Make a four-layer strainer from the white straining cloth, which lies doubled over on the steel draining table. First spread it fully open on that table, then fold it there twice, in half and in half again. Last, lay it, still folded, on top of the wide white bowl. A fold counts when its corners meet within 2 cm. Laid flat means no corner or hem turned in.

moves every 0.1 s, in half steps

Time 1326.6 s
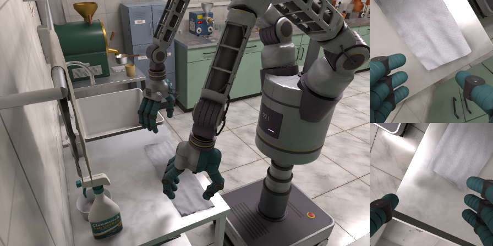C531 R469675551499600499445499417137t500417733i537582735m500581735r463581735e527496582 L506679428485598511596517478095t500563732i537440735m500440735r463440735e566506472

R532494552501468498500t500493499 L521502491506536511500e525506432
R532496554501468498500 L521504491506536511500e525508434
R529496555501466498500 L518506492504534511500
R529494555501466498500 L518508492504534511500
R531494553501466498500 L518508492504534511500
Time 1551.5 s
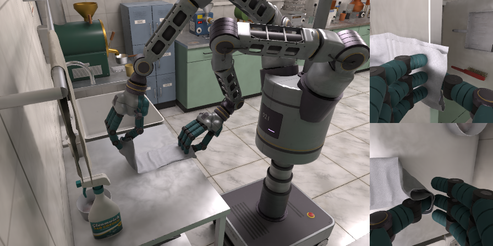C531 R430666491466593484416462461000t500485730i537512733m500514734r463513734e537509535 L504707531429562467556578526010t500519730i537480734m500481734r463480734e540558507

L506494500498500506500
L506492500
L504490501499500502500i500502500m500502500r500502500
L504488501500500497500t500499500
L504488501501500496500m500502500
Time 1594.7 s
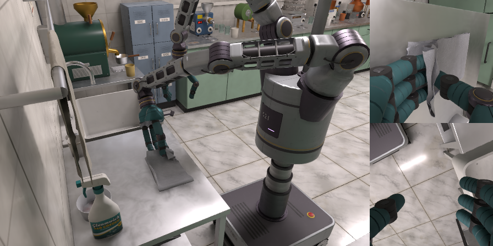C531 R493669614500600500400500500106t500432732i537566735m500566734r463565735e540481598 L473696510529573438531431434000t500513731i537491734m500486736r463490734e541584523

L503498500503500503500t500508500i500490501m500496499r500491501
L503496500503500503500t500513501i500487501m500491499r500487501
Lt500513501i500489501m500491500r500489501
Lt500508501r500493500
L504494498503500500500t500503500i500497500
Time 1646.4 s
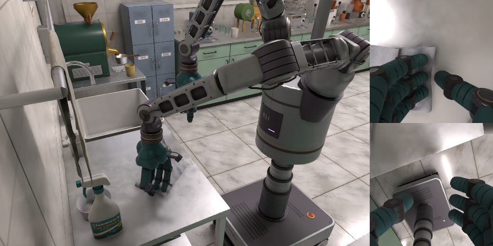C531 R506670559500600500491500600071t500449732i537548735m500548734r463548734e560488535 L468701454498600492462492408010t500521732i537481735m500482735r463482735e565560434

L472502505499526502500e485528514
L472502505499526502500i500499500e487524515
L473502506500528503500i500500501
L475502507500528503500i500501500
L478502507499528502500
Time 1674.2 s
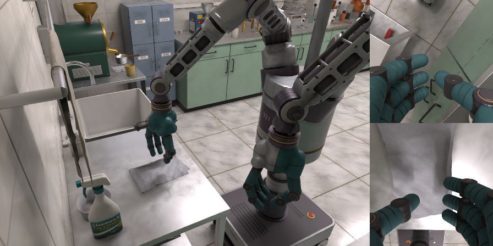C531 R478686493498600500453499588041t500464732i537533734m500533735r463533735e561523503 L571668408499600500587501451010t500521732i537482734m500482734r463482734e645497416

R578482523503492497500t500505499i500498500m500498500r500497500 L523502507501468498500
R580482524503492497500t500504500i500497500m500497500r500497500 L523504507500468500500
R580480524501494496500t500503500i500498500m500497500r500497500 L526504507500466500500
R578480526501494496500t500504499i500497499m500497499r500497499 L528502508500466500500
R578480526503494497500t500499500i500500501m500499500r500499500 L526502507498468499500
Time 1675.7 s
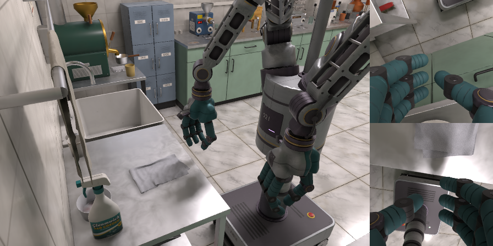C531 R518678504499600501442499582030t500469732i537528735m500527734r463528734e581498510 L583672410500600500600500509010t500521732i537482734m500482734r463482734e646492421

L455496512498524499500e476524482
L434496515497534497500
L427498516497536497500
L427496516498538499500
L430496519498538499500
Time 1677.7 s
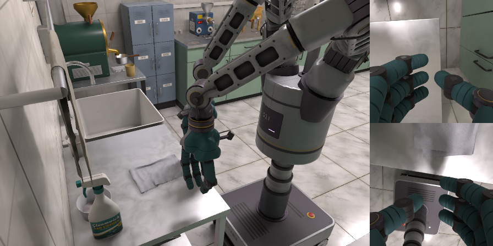C531 R519678505499600501442499582030t500469732i537528735m500527734r463528734e581498510 L514672430503600493534492406010t500521732i537482734m500482734r463482734e602520417

L434496530499536502500
L437496530499536502500
R502498501i500499500 L436498532497536503500
R499500502500504500500t500505500i500494500m500495500r500494500 L436500534497536503500
R494502500501508498500t500510500m500491500r500490500 L434504536497538503500
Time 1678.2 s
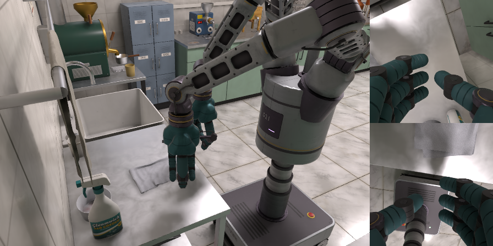C531 R518678504499600501443499582029t500470732i537527735m500526734r463527734e581499510 L497672438501600492501492400010t500521732i537482734m500482734r463482734e590528421

R491504498503512500500i500494500m500496500r500495500 L436508534499538502500
R490506496503514500500t500504500i500494500m500495500r500495500 L436512537500538503500e456550514
R488508495504516501500i500499500m500499500r500499500 L436514537499538504500
R485510495504518501500t500502499i500498499m500498499r500497499 L435518539499538504500
R483512496504520501500t500502500i500498500m500498500r500498500 L435520541499538504500
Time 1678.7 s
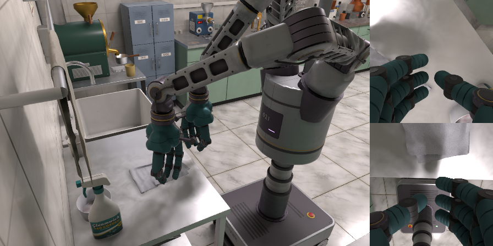C531 R515681503500600504455496589014t500478731i537520735m500520734r463519734e583505504 L479676447498600493465493406010t500521732i537482734m500482734r463482734e578539426

R481514494504522501500i500498500m500499500r500499500 L435522541499538504500
R480516493504524501500t500503499i500497500m500499500r500499500 L436524540499538504500
R480518493504524501500t500501500i500499500m500499500 L436524540499538504500
R478518492503522503500t500501500i500499500 L438528541499538504500e457558534
R477520493503520503500t500498501m500501500r500501500 L439528543498536506500e459558536
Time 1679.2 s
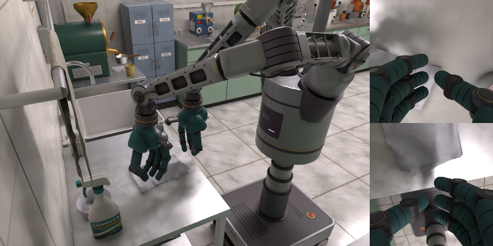C531 R510686501502600508475492597010t500480731i537517735m500518734r463518734e584516497 L462684458496600495435493425010t500521732i537482734m500482734r463482734e566553436

R480520493504520501500t500499501m500500501r500500501 L446530538498532506500
R480522493504516501500 L450528536498530506500
R481520494503512503500m500499500 L459528528499526504500
R484520497500508503500i500501500e488540487 L466524526499520504500
R485522495 L474524520499516504500
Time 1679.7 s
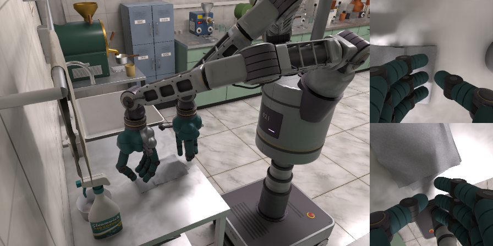C531 R504692499503599512489488599011t500479732i537517735m500518735r463518735e582527492 L450692466495600496417493444010t500521732i537482734m500482734r463482734e557565445

R488526495r500500499 L479524519499514504500
R490524496 L484524512499510504500
R491520498 L489520509499506504500
R496510499 L496516507
L499510504
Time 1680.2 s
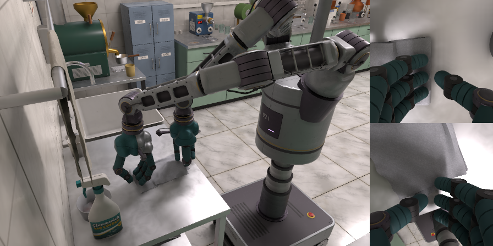C531 R501698497502599512489488599010t500479732i537518735m500517734r463518734e579533491 L446699469493600496413492451010t500521732i537482734m500482734r463482734e554570449

R502498501 L500506503
L502504501
L503504503
hold
Li500501500
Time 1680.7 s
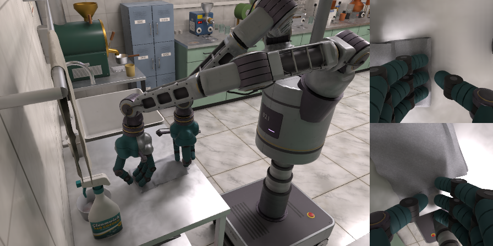C531 R501699497502599511489489599010t500479732i537518735m500517734r463518734e579532491 L446701469492600496413491451010t500521732i537482734m500482734r463482734e554571450

L500500503
Lm500500501r500500501
hold
Rt500501500i500499500 Li500499501
R502498504r500499500 Lm500499500
R502500504
R502504504500498500500
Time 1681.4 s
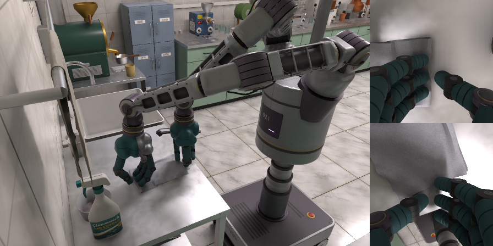C531 R502699498502599511489489599010t500480732i537517735m500517734r463517734e579532491 L446701469492600496413491451010t500521732i537483734m500483734r463483735e554571450

R502504504
R502504504500498500500 Li500499501m500499501
R502504504500498500500
R502504504500496500500 Lr500499500
R502506504
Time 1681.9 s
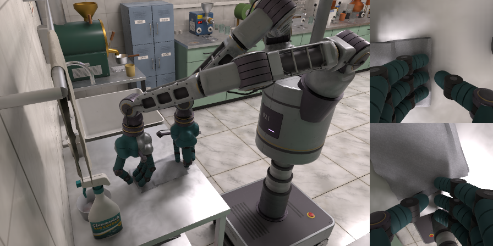C531 R502700498502599512487489598009t500481732i537517735m500517734r463517734e578533491 L446701469492600496413491451010t500521732i537483735m500482735r463483735e554571450

Li500498500
hold
Lm500498500
Rt500498501
Rt500497501i500501500m500501500r500501500
R502504507t500495501i500502500m500502500r500502500
R501504511500500500500m500501500r500501500
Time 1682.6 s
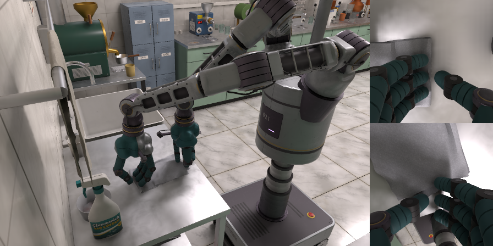C531 R502701498501599511486489598010t500480731i537518734m500519734r463518734e578533491 L446701469492600496413491451010t500521732i537482734m500482734r463482734e554571450

R501504511498500499500t500492501i500505500m500503500r500504500
R499504513498500499500t500494502i500504500m500501500r500502500
R499504513498500499500t500491502i500507501m500504500r500505500
R501504511m500502500r500502500
R501506511500500500500t500490502i500508501m500505500r500504500 Li500499501
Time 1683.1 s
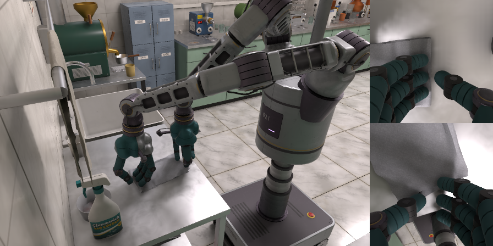C531 R501700500502600509486491599019t500474731i537524734m500522734r463522734e575531493 L446701469492600496413491451010t500521732i537482734m500482734r463482734e554571450

R501506511500500500500i500505500m500502500r500502500 Lm500499501
R501506511t500489501i500507500m500505500r500505500
R499506510500502500500m500503500 Lr500499501
Rt500491501
R500504506500500500500t500495501m500499500r500499500 Li500498501
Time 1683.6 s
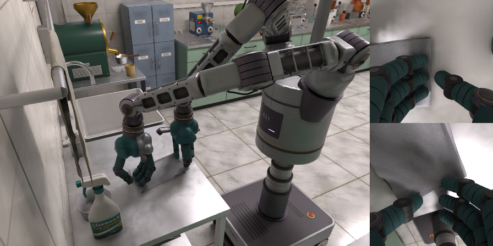C531 R501701501502600507486493599030t500468731i537530734m500527734r463527734e573529495 L446701469492600496413491451010t500521732i537482735m500482735r463482735e554571450

Rt500502501i500498500m500498500
Rt500506499i500496499m500496499r500496499
Rt500506499 Lr500499500
hold
Rt500502500 L503500503
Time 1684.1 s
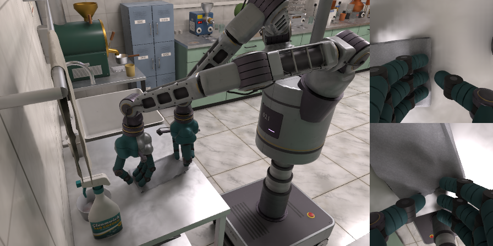C531 R501701501502600507486493599021t500474730i537527733m500523734r463524733e572529495 L445701469492600496413491451010t500521732i537482735m500482735r463482735e554571450

R500502503
hold
R502500504502500504500t500499501m500501500r500501500
R500500506505496507500t500495502i500502501m500505501r500504501
R499500507505494507500t500492502i500504501m500508501r500507501
R498500509503492503500t500492502i500503501m500506501
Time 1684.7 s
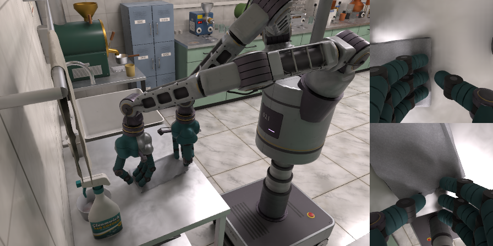C531 R501701502498600509484491598025t500473730i537528734m500527734r463527734e576529493 L446701469492600496413491451010t500521732i537482735m500482735r463482735e554571450

R496502510500490500500t500488502i500506500m500507500r500507500 Li500499500
R496502510498490499500t500490502i500503500m500503500r500503500
R496502510498492499500t500485502i500506500m500506500r500506500 Lm500499500
R498504509500494500500i500503500m500503500r500503500
R498504509499494502500t500483502i500506500m500506500r500507500
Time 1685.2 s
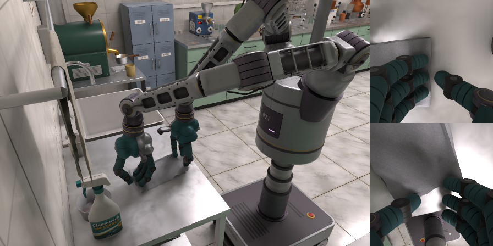C531 R500700504498600508476492597044t500463731i537535734m500535735r463535734e572527496 L446701469492600496413491451010t500521732i537482734m500482735r463482735e554571450

R499504507497494500500t500487502i500503500m500503500r500503500 Lm500499500
R498504509498494499500t500484502i500506500m500506500r500506500e485510503
R498506509498494499500t500487502 Lm500499500
R498506509498496499500t500486501i500506500m500506500r500506500 Lm500500501
R498506509498496499500t500488501i500505500m500505500r500505500
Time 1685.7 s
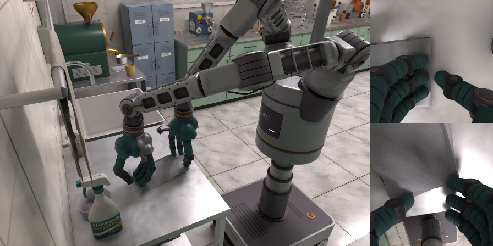C531 R499701505498600504471496595063t500450732i537541734m500542735r463542734e567524500 L446701469492600496413491451010t500521732i537482734m500482734r463482735e554571450

R499506507498496499500t500489501i500506501m500504500r500504500
R502506507t500493501i500506501 Li500499501
R503506505500500500500t500499501i500501501m500498500r500498500 Lm500499500
Rt500505499i500499500m500496499r500496499 L502500501
Rt500508499i500498500m500495499
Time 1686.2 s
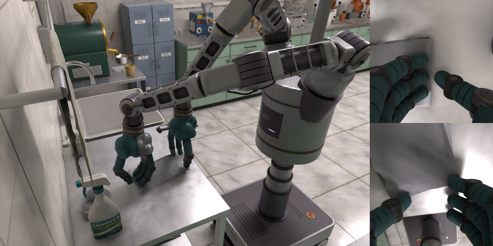C531 R498701506499600501469498595070t500446732i537542734m500544735r463544734e564522503 L446701469492600496413491451010t500521732i537482735m500482735r463482735e554571450

Ri500498500
Rr500498500
Rt500504500i500498500m500498500r500498500
R502504501t500501500m500499500
R502502501t500500501i500499501r500499501
Rt500499501
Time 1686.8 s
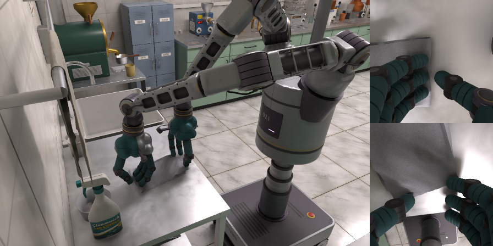C531 R498701506499600502469498595059t500452731i537540734m500540734r463540734e564522502 L446701469492600496413491451010t500521732i537482735m500482735r463482735e554571450

R502498501 Li500499500
R502494501m500500501
R502490501
R500486503
R500480503i500499500m500499500
